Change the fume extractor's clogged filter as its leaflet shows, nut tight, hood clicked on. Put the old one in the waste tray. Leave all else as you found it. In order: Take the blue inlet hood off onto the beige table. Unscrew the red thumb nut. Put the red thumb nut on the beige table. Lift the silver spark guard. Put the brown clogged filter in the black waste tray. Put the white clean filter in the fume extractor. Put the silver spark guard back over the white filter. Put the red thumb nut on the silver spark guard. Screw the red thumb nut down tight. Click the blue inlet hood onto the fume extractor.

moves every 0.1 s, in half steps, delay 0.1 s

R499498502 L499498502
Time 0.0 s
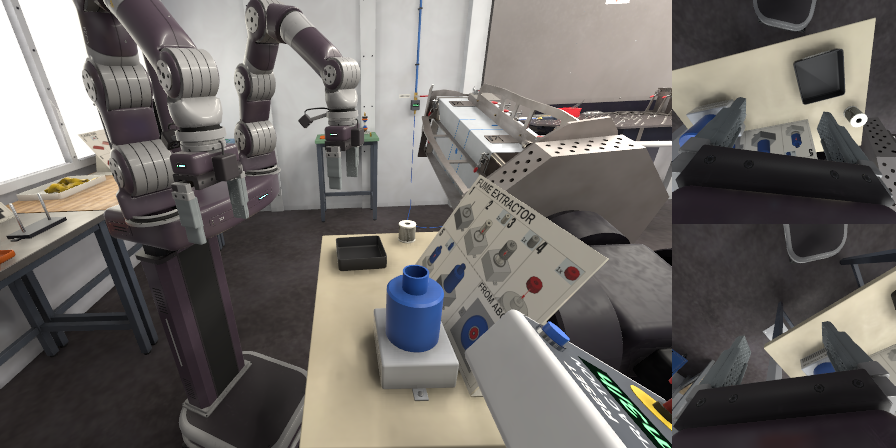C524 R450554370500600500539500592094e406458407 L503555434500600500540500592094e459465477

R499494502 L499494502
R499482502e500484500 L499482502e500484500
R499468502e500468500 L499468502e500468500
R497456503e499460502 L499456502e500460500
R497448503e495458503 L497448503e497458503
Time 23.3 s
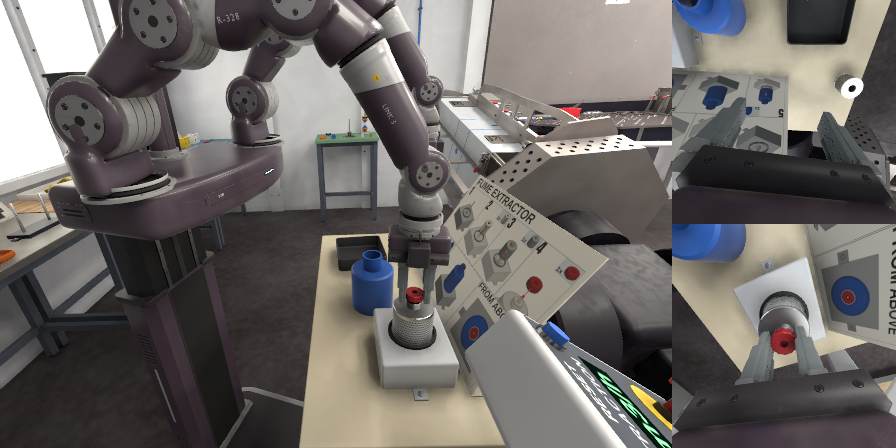C524 R532589365500600499600500504031e489477367 L551565444500600500513500599094e505456450

R496498502502392501500
R496498502502392501500
R496498502502394501500
R496498502502394501500
R496498502502392501500
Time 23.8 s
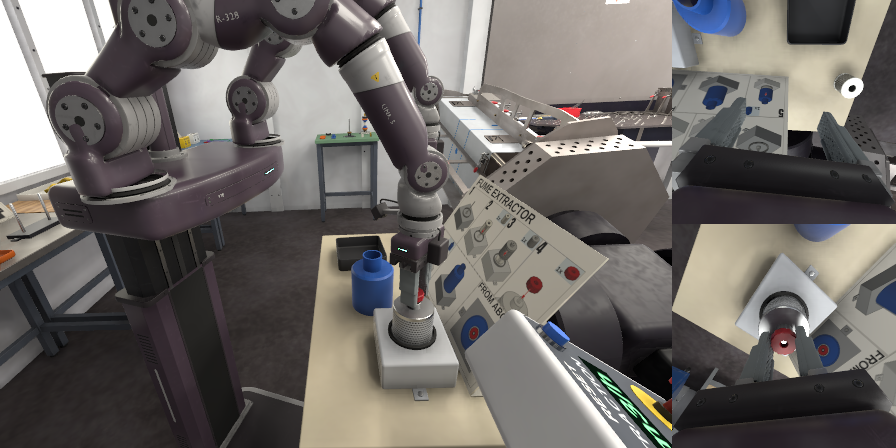C524 R533589365501600499548500588031e489477367 L551565444500600500513500599094e505456450

R496498502502392501500
R496498502502392501500
R496498502502392501500
R496498502500392503500
R496498502500394503500
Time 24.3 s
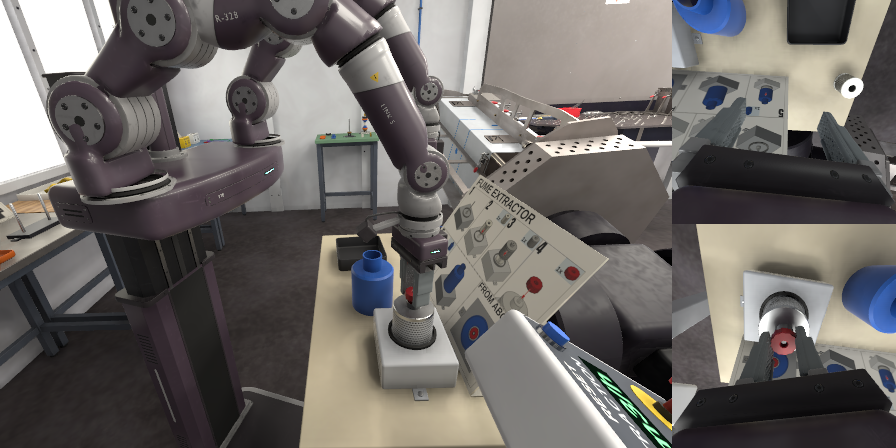C524 R533589366501600500448500585031e489477366 L551565444500600500513500599094e505456450

R496498502502394501500
R496498502502392501500
R497498500502392501500
R497498500502392501500
R497498500502392501500
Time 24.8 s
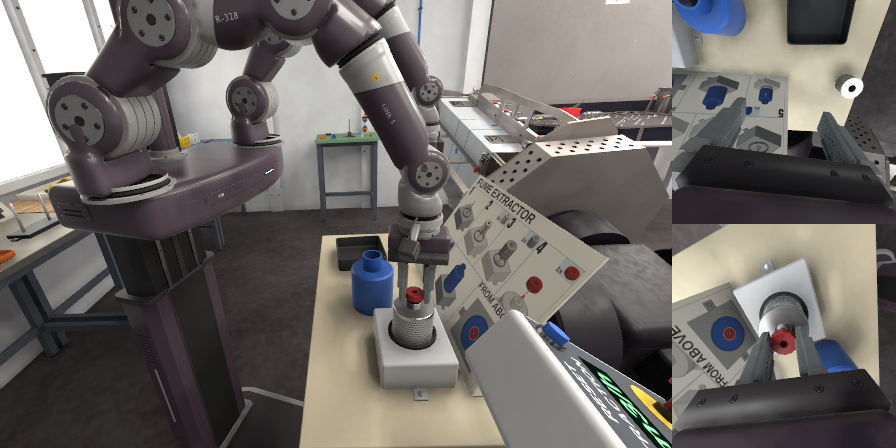C524 R532589366501600500400501509031e489477367 L551565444500600500513500599094e505456450

R497498500502392501500
R497498500502392501500
R497498500502394501500
R497498500502392501500
R497498500502398501500
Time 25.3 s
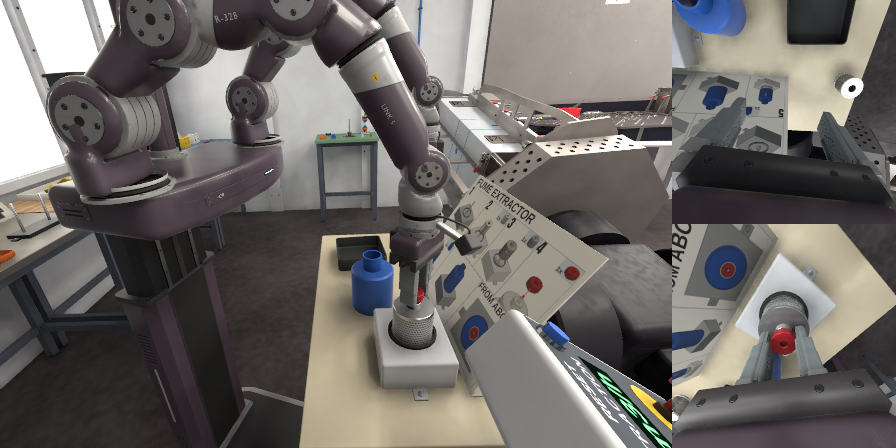C524 R532589366500600500442500418031e489477366 L551565444500600500513500599094e505456450

R497498500500440500500
R497498500500480500500
hold
hold
R497498500500500500511
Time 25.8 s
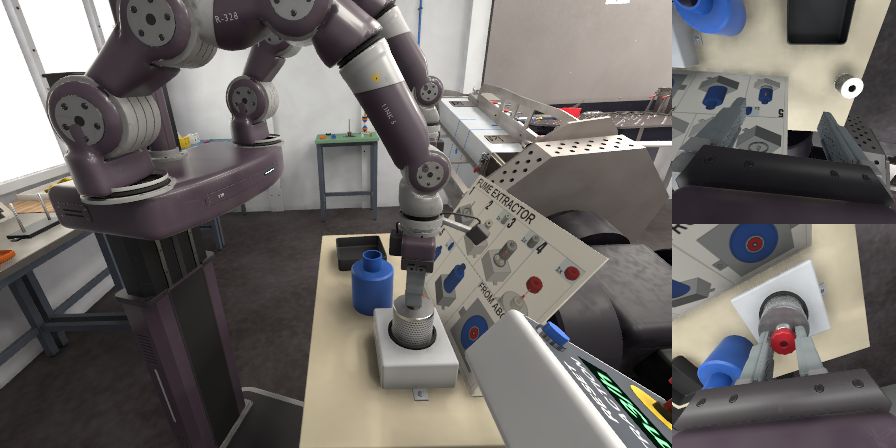C524 R532589366500600500477500403031e489477366 L551565444500600500513500599094e505456450

hold
hold
hold
R497498500500508500500
R497498500500546500500
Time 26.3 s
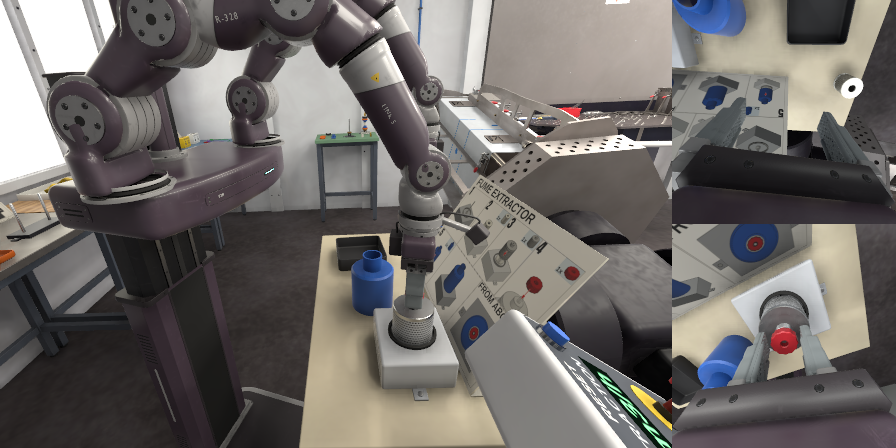C524 R532589366500600500474500403042e489477366 L551565444500600500513500599094e505456450

R498498499500588500500
R498498499500606500500
R497498500498608499500
R497498500498606499500
R498498499500606500500
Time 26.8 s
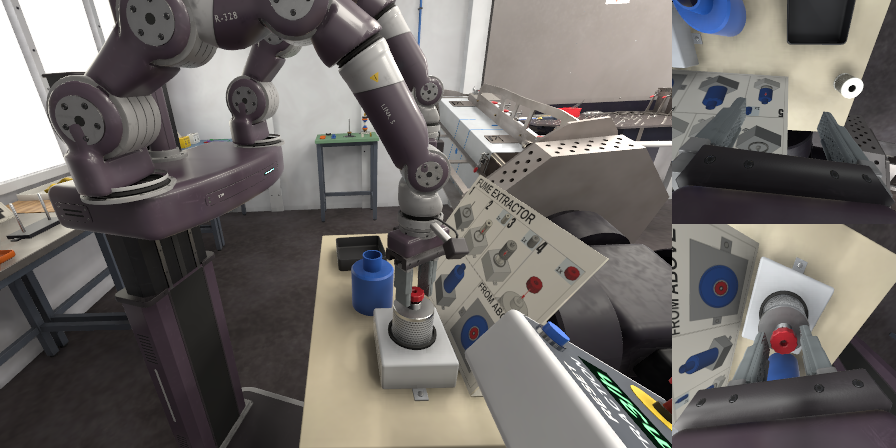C524 R532589366500600500410500456042e489477366 L551565444500600500513500599094e505456450

R497498497499608502500
R497498500499608502500
R497498500500608500500
R498498499500608500500
R498498499500608500500
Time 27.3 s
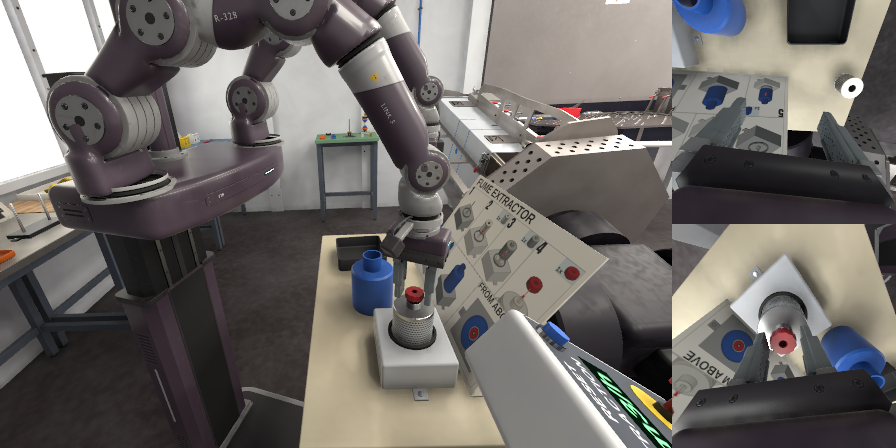C524 R532589366500600500423500563042e489477366 L551565444500600500513500599094e505456450

R497500500498606499500
R497498500498606499500
R497498500500608500500
R496498499500608500500
R497500497500608500500
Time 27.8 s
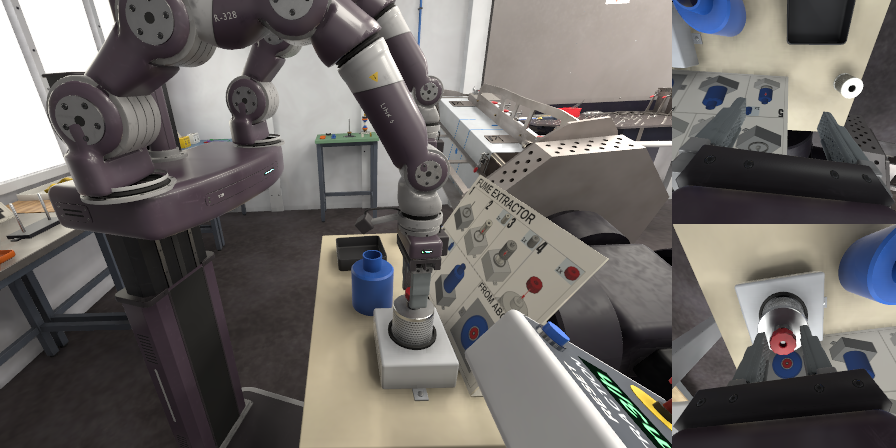C524 R532589366500600500505500600042e489477367 L551565444500600500513500599094e505456450

R498498499500606500500
R497498500500608500500
R497498500500608500500
R497498500500608500500
R497498500500608500500
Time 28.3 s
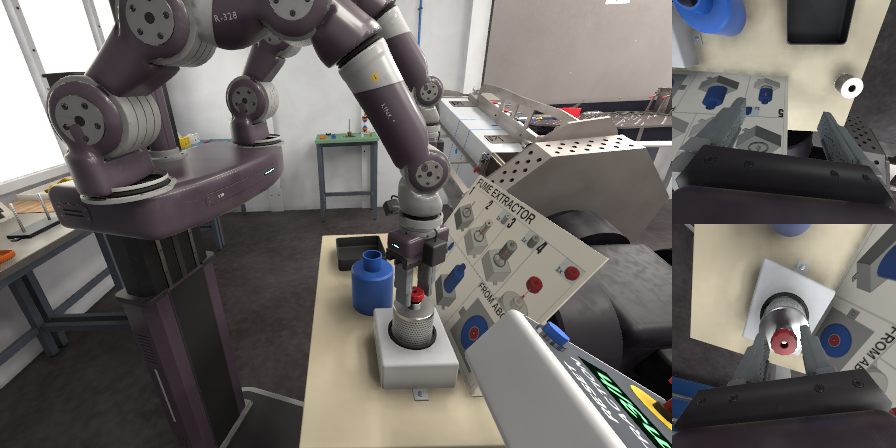C524 R532589366500600500593500537042e489477367 L551565444500600500513500599094e505456450

R498498499500608500500
R498498499498606499500
R497498500498606499500
R497498500500608500500
R497500500500608500500
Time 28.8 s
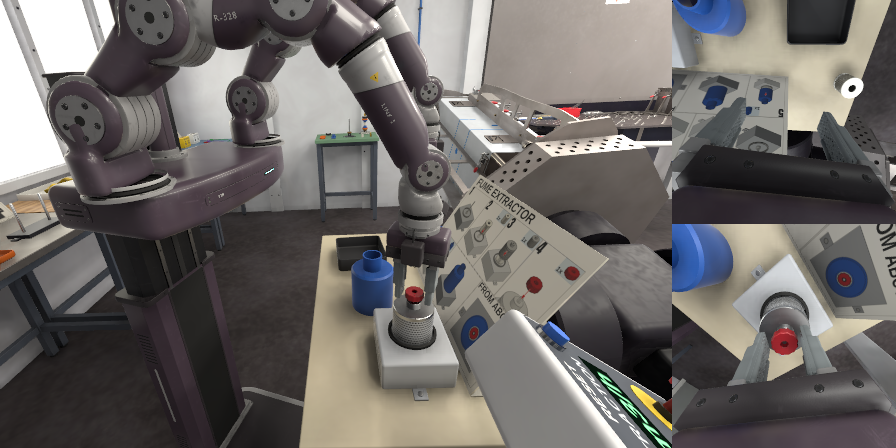C524 R532589366500600500585500447042e489477367 L551565444500600500513500599094e505456450

R496500499500608500500
R496498499500600500500
R498498499498562499500
R498498499
R497498500500502500500
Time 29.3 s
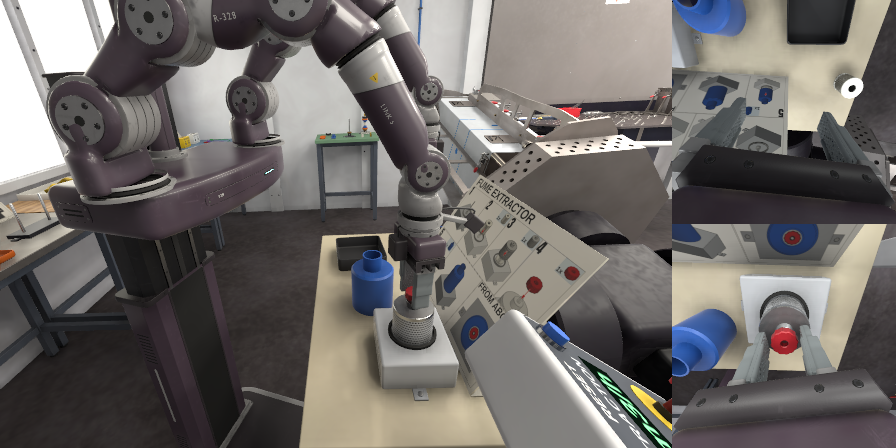C524 R532589366500600500521500402042e489477366 L551565444500600500513500599094e505456450

R497498500500500500460
R498498499500498500460
R498498499500498500467
hold
R497498500500492500500
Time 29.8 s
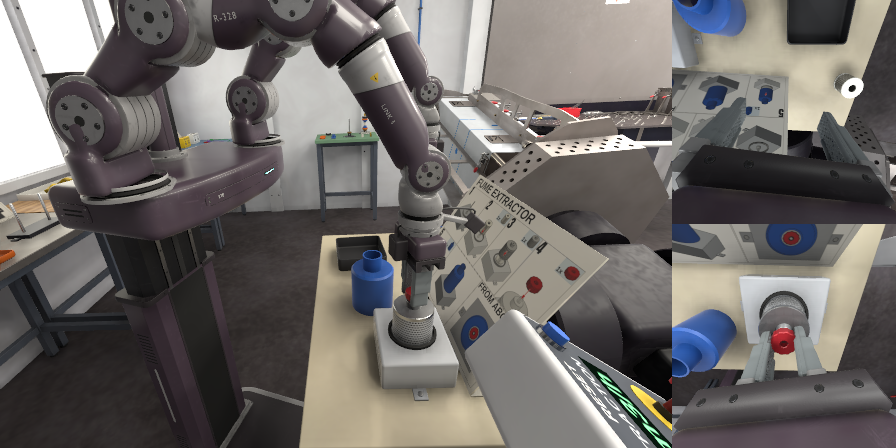C524 R532589366500600500522500402029e489477366 L551565444500600500513500599094e505456450

R497498500500454500500
R497498500500414500500
R497498500500396500500
R497498500502392501500
R497498500502392501500
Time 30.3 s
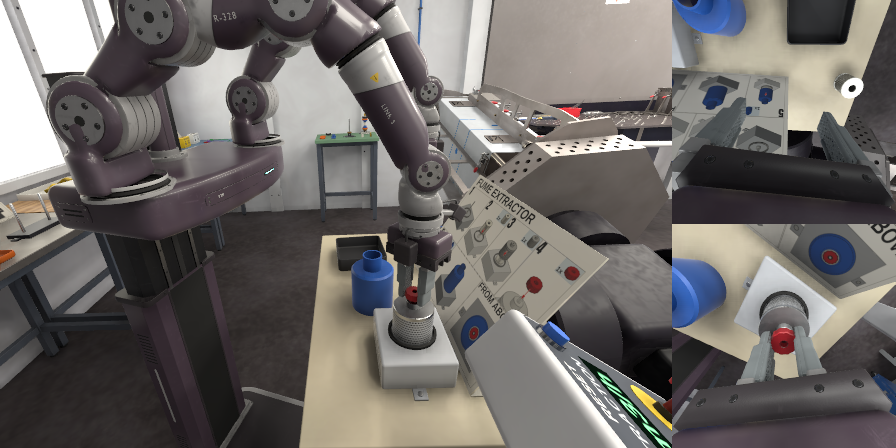C524 R532589365500600500577500436029e489477366 L551565444500600500513500599094e505456450

R496498502502392501500
R496498502502392501500
R496498502502392501500
R496498502502392501500
R496498502502394501500
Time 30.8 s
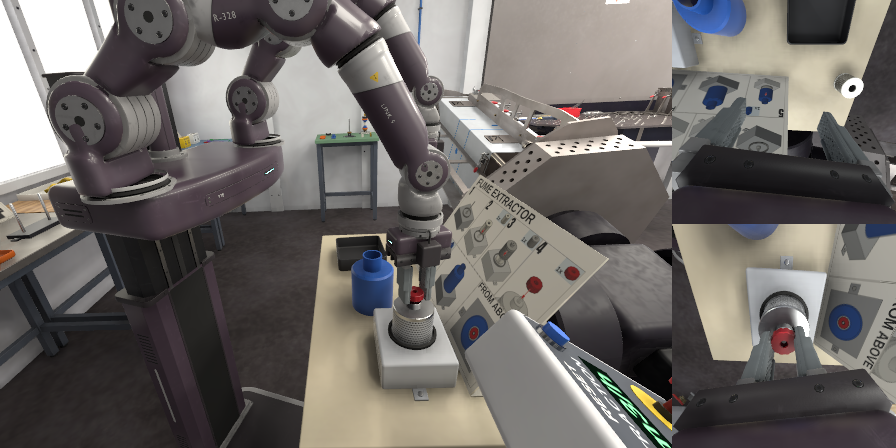C524 R532589365501600499594500534029e488477367 L551566444500600500513500599094e505456450

R496498502502392501500
R496498502502392501500
R496498502502394501500
R496498502502392501500
R496498502502392501500
